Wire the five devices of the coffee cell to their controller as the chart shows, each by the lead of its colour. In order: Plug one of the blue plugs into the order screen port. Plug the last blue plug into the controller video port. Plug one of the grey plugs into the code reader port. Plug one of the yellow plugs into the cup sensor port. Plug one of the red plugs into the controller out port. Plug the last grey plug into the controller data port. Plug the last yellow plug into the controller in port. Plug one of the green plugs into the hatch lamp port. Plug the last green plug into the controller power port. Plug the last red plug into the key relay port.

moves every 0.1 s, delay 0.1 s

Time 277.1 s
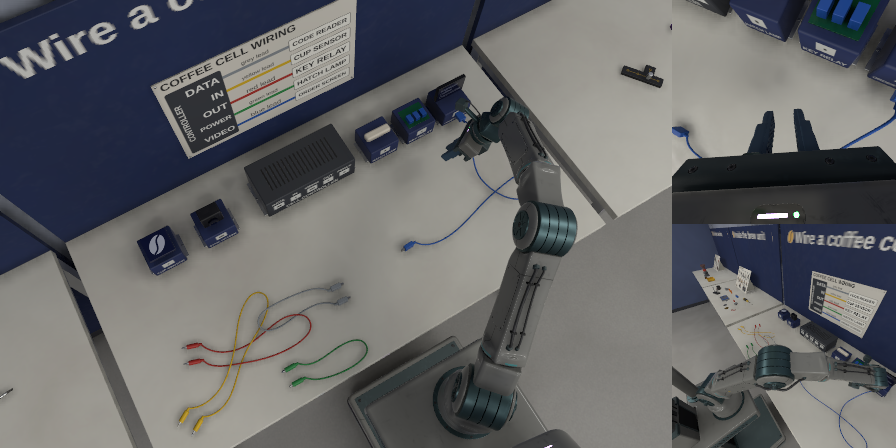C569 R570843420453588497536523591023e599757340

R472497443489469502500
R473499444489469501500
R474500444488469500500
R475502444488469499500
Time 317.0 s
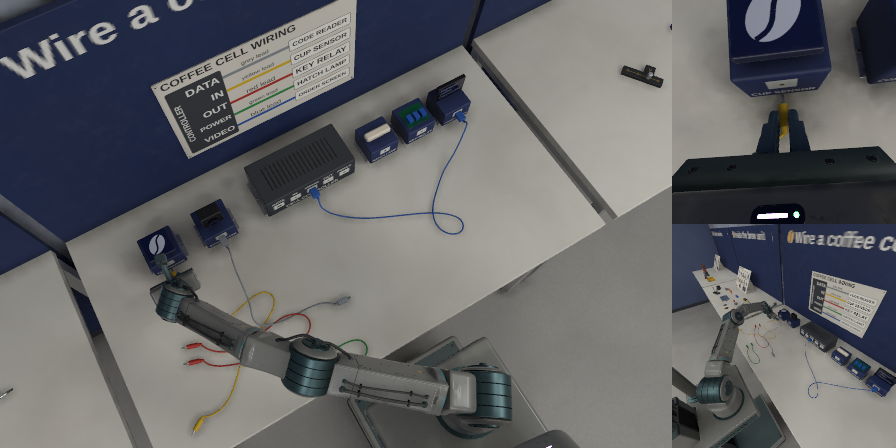C569 R397863347474584548588500548010e488789281

R501490500
R502479498
R506470490500499500500
R510471482
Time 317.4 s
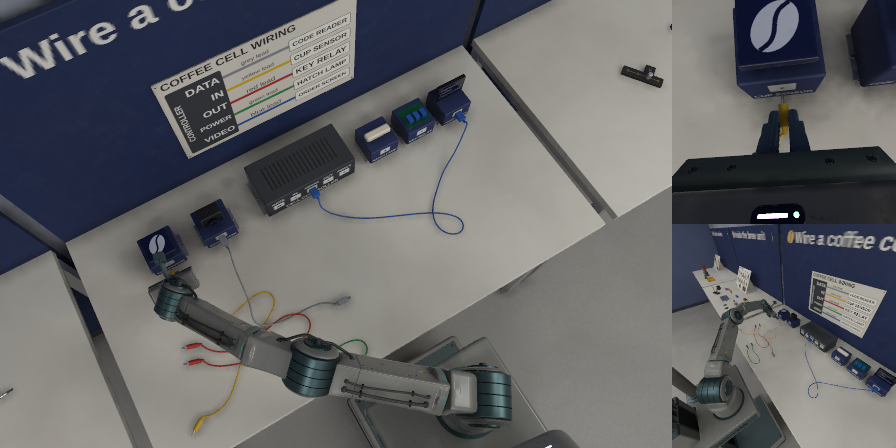C569 R398856345474584548588500548010e490784279

R511483479500499500500
R510499483
R503508495500499499500
R497507505
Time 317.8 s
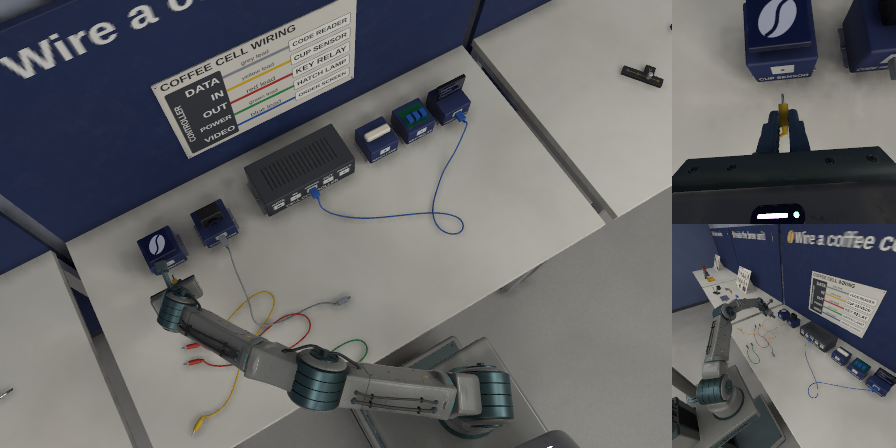C569 R401853339473584548587499550010e492777273

R496504507
R499502503
R500500500500500501500
hold
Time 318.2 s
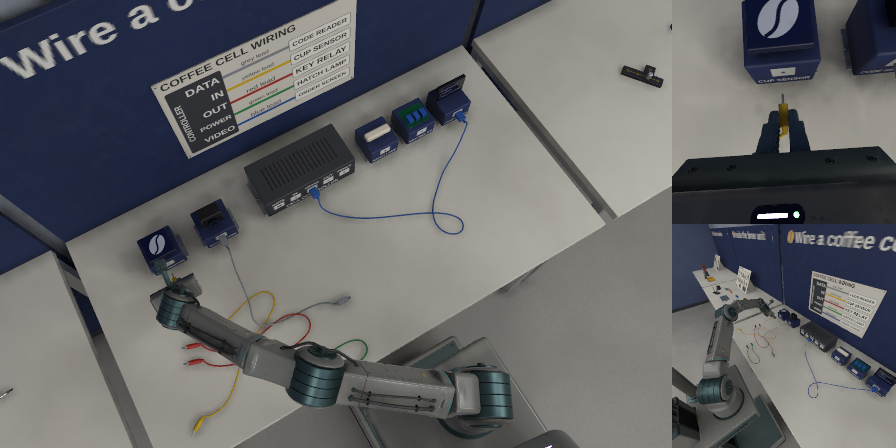C569 R401854341473584547587500550010e492779275

hold
hold
R498500507
R495501514
R494502516
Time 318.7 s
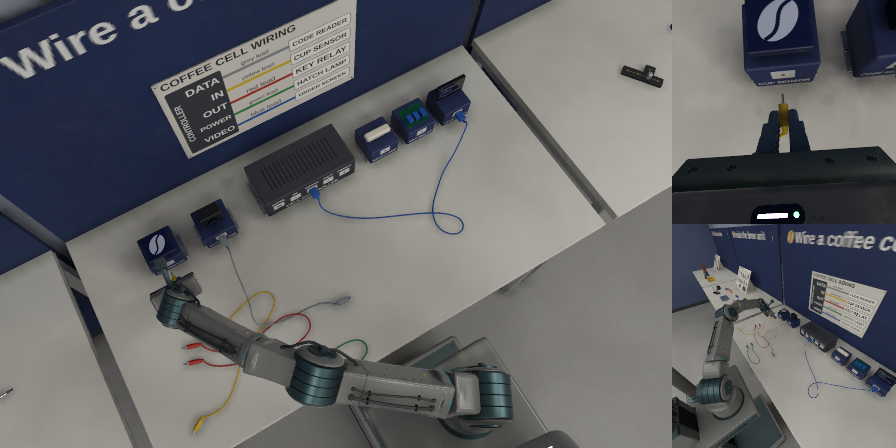C569 R400855343473584547587499550010e491781277

R494501512
R495500508
R496499507
R497499506
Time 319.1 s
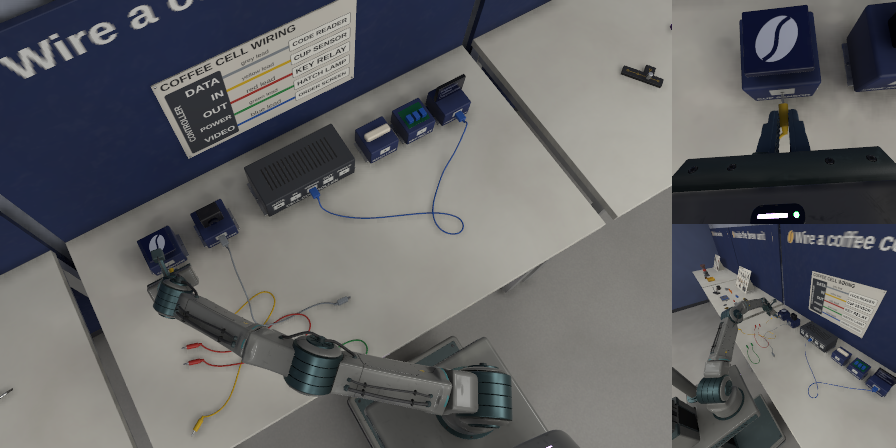C569 R397855347473584547587500550010e490785282

R497500506
R495500508501500501500
R493500511503500502500
R493500511
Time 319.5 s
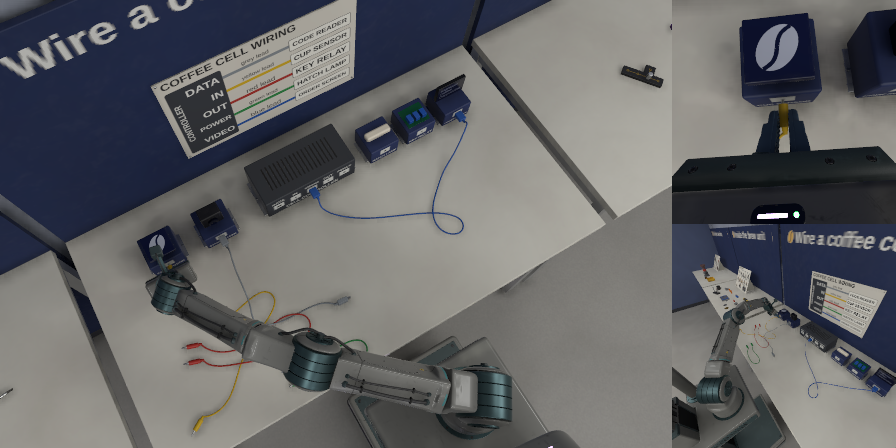C569 R396855349474584548587499549010e489787283

R492500512503499502500
R492500514
R494500511
R494501512
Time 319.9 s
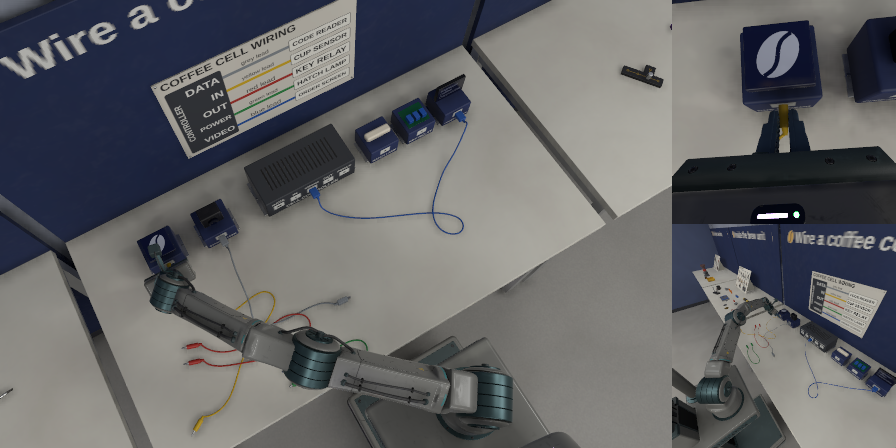C569 R396855350474583548587499549010e489789285

hold
R494501510502500503500
hold
hold
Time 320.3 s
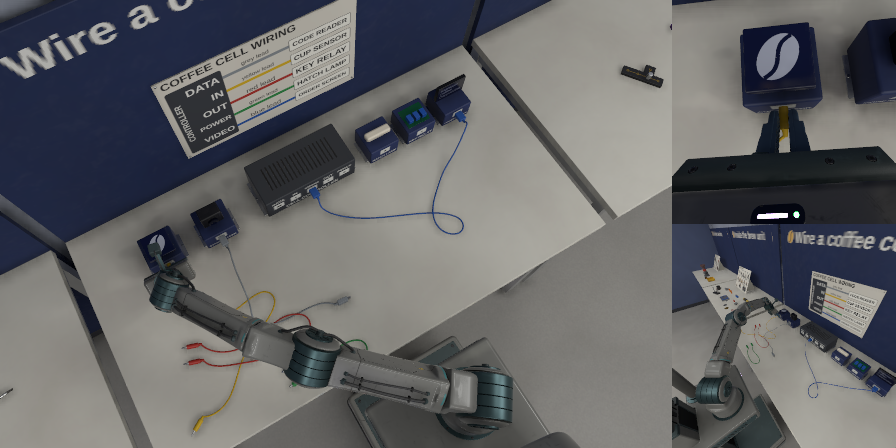C569 R395855351473583548587499549010e489790285

R497501507501499502500
R499500504500499501500
R500500501500500500500
R501500500
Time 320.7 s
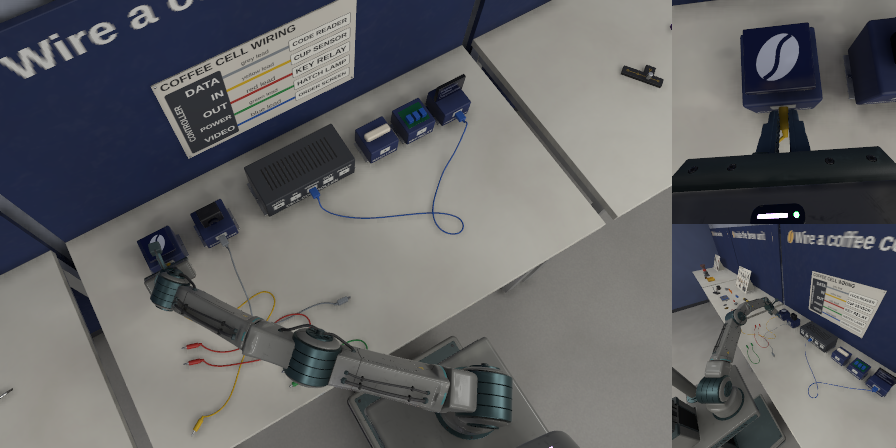C569 R395855351473584547587500550010e489788285

R501501499500500500500
hold
R501500499
hold
R501501499500500499513
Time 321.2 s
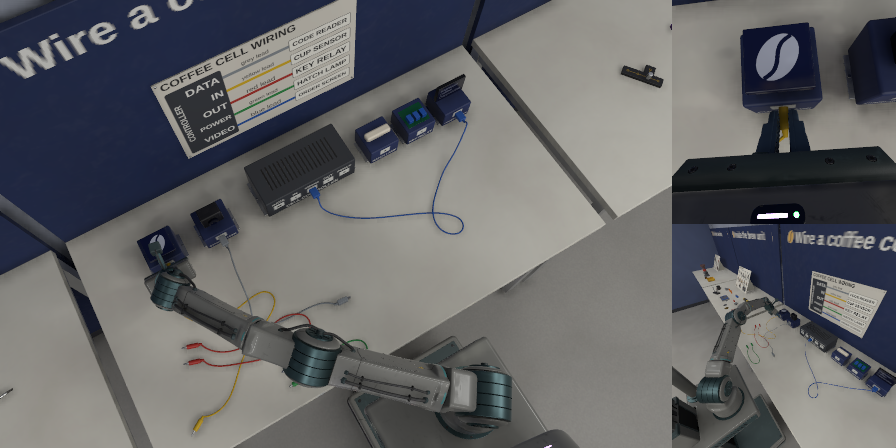C569 R395855351472584547587500550010e489788285

hold
hold
hold
hold
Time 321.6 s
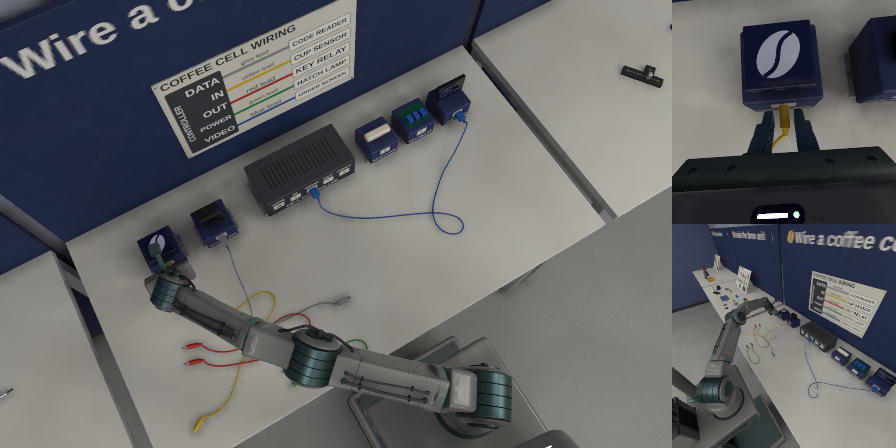C569 R396855350473584547587500550023e489788285

R501499500
R501499501
hold
hold
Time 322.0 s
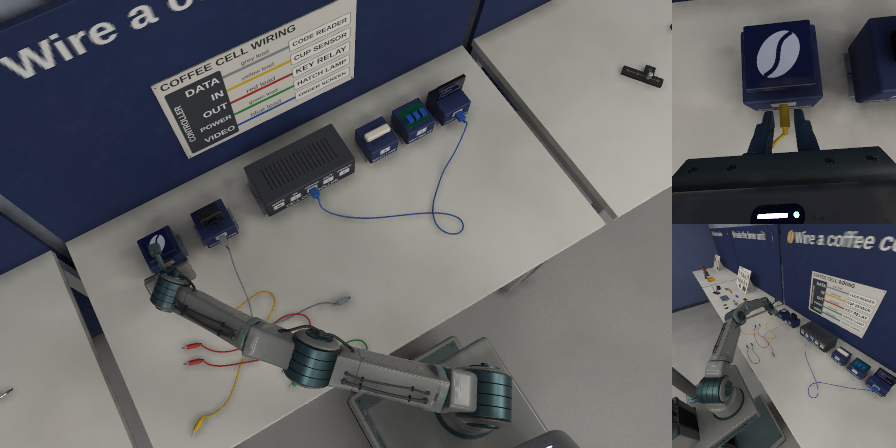C569 R396855350473584547587500550023e489788285

R504493494
R508484486500499500500
R511478475500493500500e512464477
R514481469500485500500e519455478
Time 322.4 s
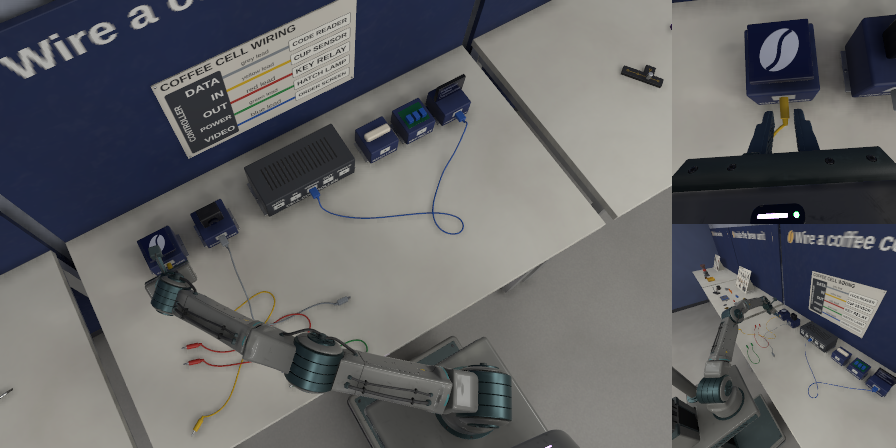C569 R398850345471584546584500553023e492779279

R515485463499476500500e526450486
R516489459499471499500e530451498
R515492457500469499500
R515496456500468499500
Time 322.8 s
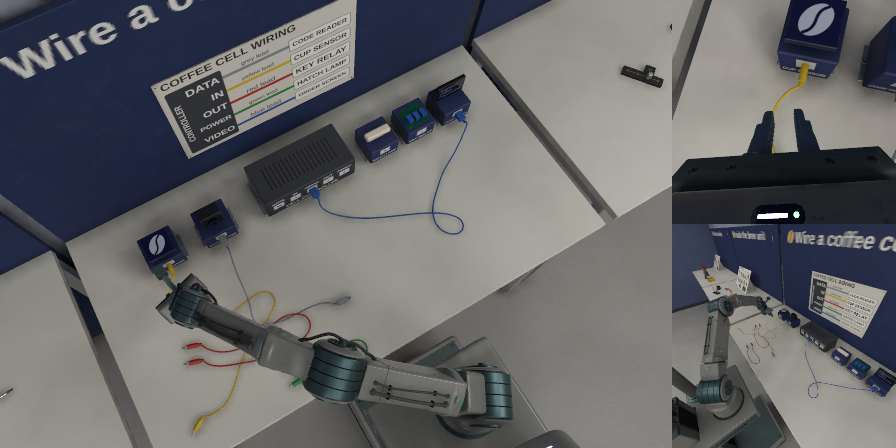C569 R405845326455584529553499585023e504759277

R516498456499468499500
R516500456499468499500
R516503455499468499500
R516507457499469499500
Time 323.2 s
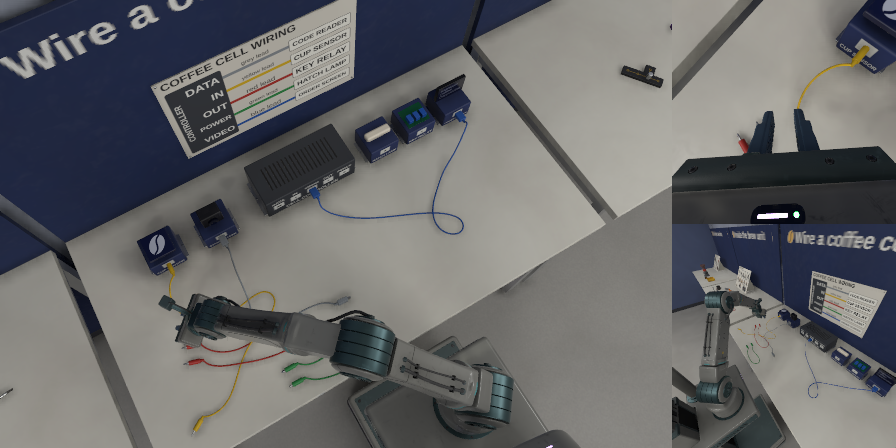C569 R411845309448585508515499599023e515749286

R514510463500473499500
R511511471500478499500
R509512478499485499500
R507511486499492499500
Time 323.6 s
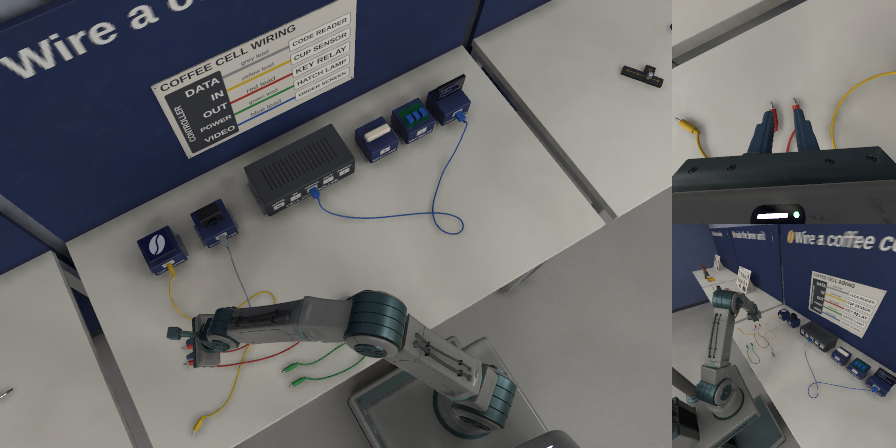C569 R416849296449585492483499599023e518749295

R504506493
R501502497500499500500
hold
hold
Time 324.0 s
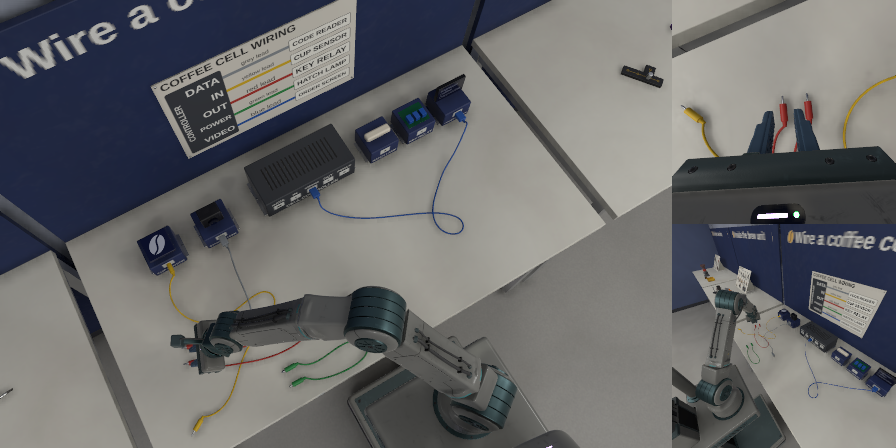C569 R417851294449586490480500598023e518749296

R495513499499499499500
R492525497499498499500
R493528498500498500500
R497521499
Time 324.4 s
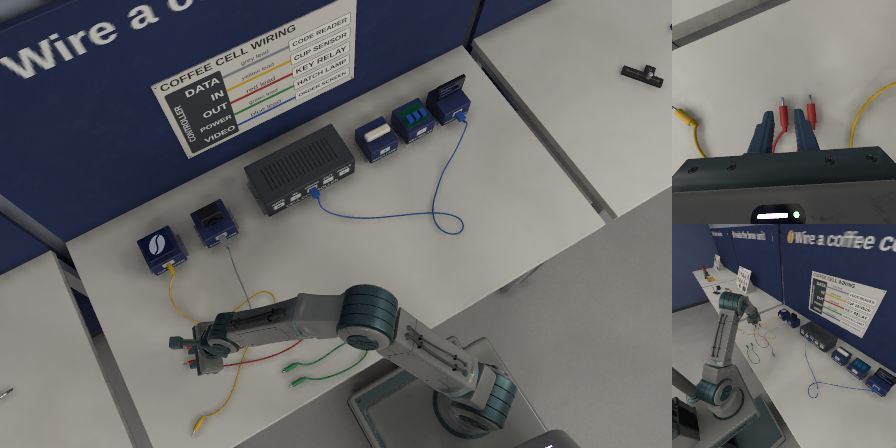C569 R414859293450586488478500598023e514754298

R501515500
R500511500
R500506500
hold
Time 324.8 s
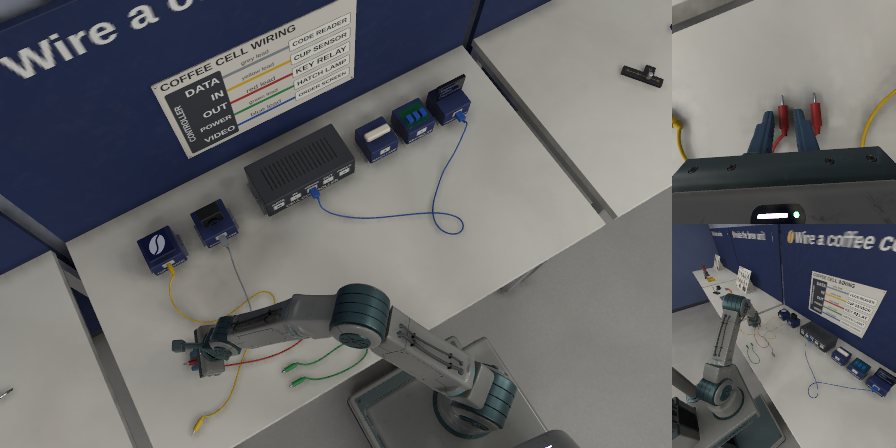C569 R414863293450586488478500597023e512757299

hold
R501501501500500499477
hold
R500501500500500500500
hold
